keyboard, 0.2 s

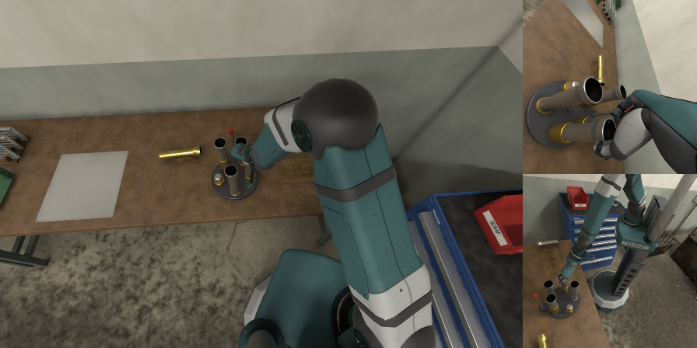R -49 734 465, 22 93 31, -82 1 57, 26, tips 15 18 124, 15 74 126, 7 45 63. Base. Camera 1737, 0 88 48, 100 0 0

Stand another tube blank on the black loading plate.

> r4 x2 thumb 0 -12 2 index -1 11 2
